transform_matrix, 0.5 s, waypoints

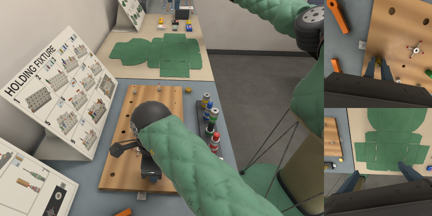R 528 -612 273, 0 0 -100, 0 -100 0, 110. L 756 60 16, 0 0 -100, -26 -97 0, 17. Base. Camera 798 336 516, -17 -72 -67, -98 22 1
right matrix: 1.000 0.000 -0.003 0.528 0.000 -1.000 0.002 -0.612 -0.003 -0.002 -1.000 0.273; gripper: 0.110
left matrix: 0.967 -0.255 0.002 0.756 -0.255 -0.967 0.002 0.060 0.001 -0.003 -1.000 0.016; gripper: 0.017
base: 0.000 0.000 0.000

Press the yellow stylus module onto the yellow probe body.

right matrix: 1.000 0.000 -0.001 0.528 0.000 -1.000 0.001 -0.612 -0.001 -0.001 -1.000 0.273
left matrix: 0.967 -0.255 -0.002 0.753 -0.255 -0.967 0.002 0.058 -0.003 -0.002 -1.000 0.030; gripper: 0.000
